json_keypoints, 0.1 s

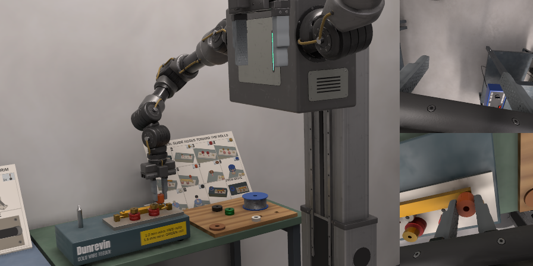R 269 -457 902, 0 0 -100, -100 -10 0, 25. L 411 482 1386, 0 0 -100, 0 100 0, 110. Base. Camera 849 1226 1417, -40 -90 -17, -91 41 -5
{"right": {"points": [269.0, -456.5, 1021.6, 291.7, -454.4, 901.7, 247.0, -458.8, 901.5]}, "left": {"points": [411.0, 482.1, 1505.8, 410.9, 547.0, 1385.7, 410.9, 417.0, 1385.8]}, "base": [0.0, 0.0, 0.000]}

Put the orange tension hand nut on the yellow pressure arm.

{"right": {"points": [268.7, -458.1, 1021.7, 278.4, -462.2, 901.8, 259.6, -454.3, 901.7]}, "left": {"points": [410.8, 481.5, 1506.1, 410.7, 546.5, 1386.1, 410.7, 416.5, 1386.1]}, "base": [0.0, -0.1, 0.000]}
